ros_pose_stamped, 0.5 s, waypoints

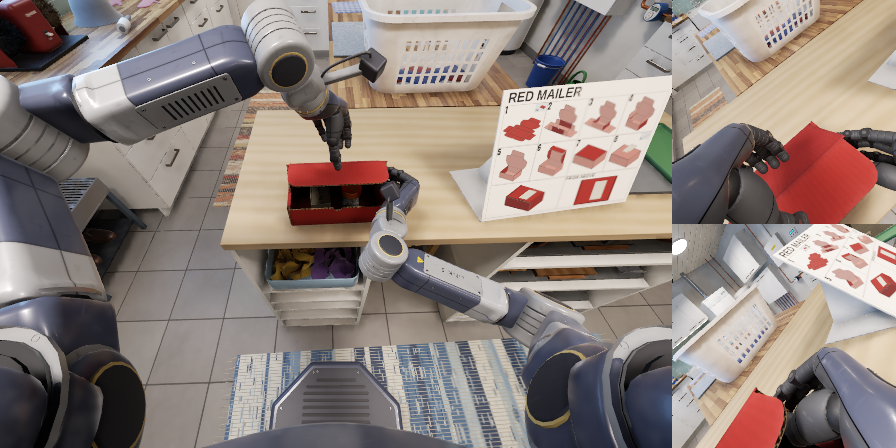R 539 -115 1023, 92 34 -21, 35 -94 0, 0, tips 16 38 124, 21 52 125, 4 52 125, -12 51 120, -28 49 109. L 514 -13 1104, -13 -18 -98, -97 21 9, 58, tips 15 -10 125, 21 -83 125, 4 -83 125, -13 -84 121, -27 -85 109. Base. Head 0 54. Camera 107 -2 1427, 58 0 -81, 0 -100 0
right_pose: {position: {x: 0.5391, y: -0.1153, z: 1.0229}, orientation: {x: -0.765, y: -0.137, z: -0.619, w: 0.112}}
right_gripper: {position: 0.0000}
right_thumb: {thumb_x: 0.0157, thumb_y: 0.0380, thumb_z: 0.1242}
right_index: {index_x: 0.0211, index_y: 0.0523, index_z: 0.1255}
right_middle: {middle_x: 0.0038, middle_y: 0.0524, middle_z: 0.1251}
right_ring: {ring_x: -0.0118, ring_y: 0.0509, ring_z: 0.1202}
right_little: {little_x: -0.0276, little_y: 0.0493, little_z: 0.1093}
left_pose: {position: {x: 0.5138, y: -0.0130, z: 1.1038}, orientation: {x: 0.629, y: -0.770, z: 0.030, w: 0.107}}
left_gripper: {position: 0.0575}
left_thumb: {thumb_x: 0.0150, thumb_y: -0.0104, thumb_z: 0.1246}
left_index: {index_x: 0.0210, index_y: -0.0831, index_z: 0.1253}
left_middle: {middle_x: 0.0042, middle_y: -0.0828, middle_z: 0.1255}
left_ring: {ring_x: -0.0128, ring_y: -0.0837, ring_z: 0.1214}
left_little: {little_x: -0.0274, little_y: -0.0854, little_z: 0.1090}
base: {forward: 0.0000, left: 0.0000, turn_left: 0.000}
head: {pan: -0.001, tilt: 0.947}

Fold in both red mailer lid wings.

right_pose: {position: {x: 0.5392, y: -0.1142, z: 1.0225}, orientation: {x: -0.766, y: -0.137, z: -0.618, w: 0.112}}
right_thumb: {thumb_x: 0.0161, thumb_y: 0.0513, thumb_z: 0.1194}
right_index: {index_x: 0.0202, index_y: 0.0431, index_z: 0.1218}
right_middle: {middle_x: 0.0043, middle_y: 0.0490, middle_z: 0.1240}
right_ring: {ring_x: -0.0124, ring_y: 0.0503, ring_z: 0.1201}
right_little: {little_x: -0.0275, little_y: 0.0501, little_z: 0.1094}
left_pose: {position: {x: 0.5136, y: -0.0103, z: 1.0834}, orientation: {x: 0.628, y: -0.770, z: 0.033, w: 0.109}}
left_thumb: {thumb_x: 0.0148, thumb_y: -0.0112, thumb_z: 0.1250}
left_little: {little_x: -0.0271, little_y: -0.0851, little_z: 0.1089}
base: {forward: -0.0001, left: 0.0000, turn_left: 0.000}
